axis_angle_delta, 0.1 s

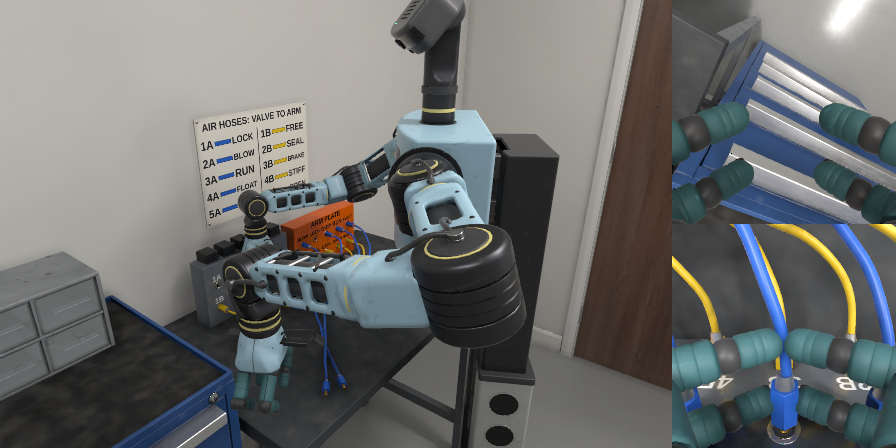R 501 -199 918, -2 1 -100, 47 88 0, 0, tips 19 -8 108, 19 8 107, -19 12 107, -19 -12 107. L 294 372 1030, 0 -1 -100, -1 100 -1, 33, tips 19 25 110, 19 -25 110, -19 -25 110, -19 25 109. Base. Camera 84 919 1549, 17 -91 -37, -99 -17 -2

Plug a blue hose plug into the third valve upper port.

right position: 1.2 -0.7 0.1; rotation: -0.32 -0.85 -0.42 0.2; thumb: 0.0 1.0 -0.9; index: 0.0 -1.5 -1.4; middle: 0.0 -1.6 -1.3; ring: 0.0 1.5 -1.3
left position: 0.0 0.0 0.0; gripper: 3.4; thumb: 0.0 0.0 0.0; index: 0.0 0.0 0.0; middle: 0.0 0.0 0.0; ring: 0.0 0.0 0.0
base: 0.0 0.0 0.0
